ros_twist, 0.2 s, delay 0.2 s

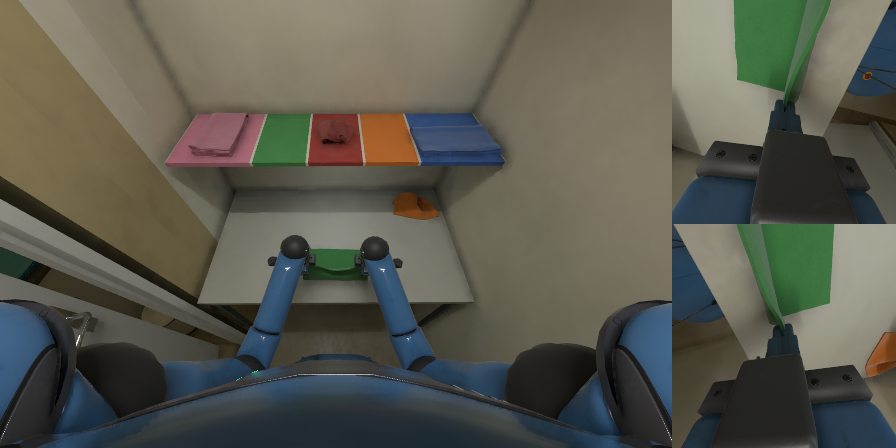R 457 -107 933, 22 -1 -98, 98 -1 22, 3. L 460 113 933, 22 -1 -98, -98 2 -22, 3. Base. Head 0 54. Camera 103 0 1696, 58 0 -81, 0 -100 0

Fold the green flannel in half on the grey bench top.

right_twist: {linear: {x: 0.121, y: -0.004, z: -0.033}, angular: {x: 0.00, y: 0.38, z: -0.04}}
right_gripper: {position: 0.000}
left_twist: {linear: {x: 0.122, y: -0.004, z: -0.047}, angular: {x: 0.04, y: 0.38, z: -0.01}}
left_gripper: {position: 0.000}
cmd_vel: {linear: {x: 0.000, y: 0.000}, angular: {z: 0.00}}
head: {pan: 0.00, tilt: 0.00}
